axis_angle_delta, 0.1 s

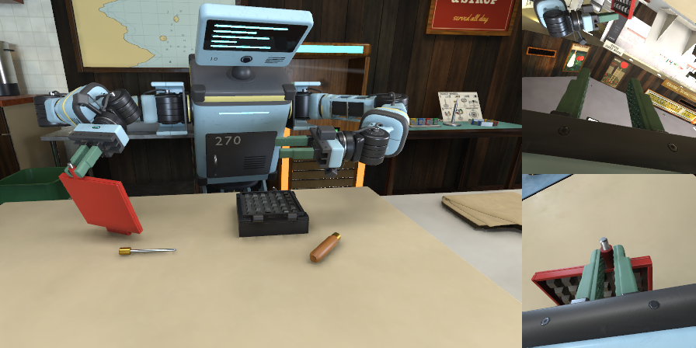R 505 -421 182, 77 -35 -54, -42 -91 0, 12. L 555 17 221, -11 -99 0, 96 -11 -26, 43. Base. Camera 1166 -177 373, -92 22 -32, 23 97 0

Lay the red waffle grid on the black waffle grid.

right position: 0.6 0.6 1.0; rotation: -0.16 -0.43 0.89 3.9; gripper: 0.0
left position: -0.1 -0.6 -0.2
base: 0.0 0.0 0.0
